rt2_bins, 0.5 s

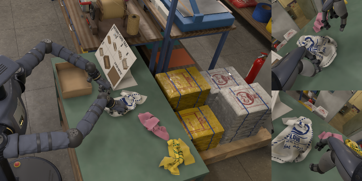R 642 161 913, -2 10 -99, 97 25 0, 52, tips 15 14 124, 23 81 125, 6 80 125, -10 40 66, -22 39 60. L 566 318 888, -5 -18 -98, -97 22 0, 0, tips 16 -34 126, 25 -48 125, 8 -49 126, -10 -43 56, -22 -42 51. Base. Camera 481 -947 2270, 16 68 -72, 99 -11 11

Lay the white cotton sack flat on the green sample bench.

0 108 148 100 122 127 101 167 128 135 127 128 123 128 128 123 128 128 128 127 129 128 127 128 128 128 128 128 128 255 128 128 128 128 128 128 128 128 128 128 128 128 128 128 128 128 128 128
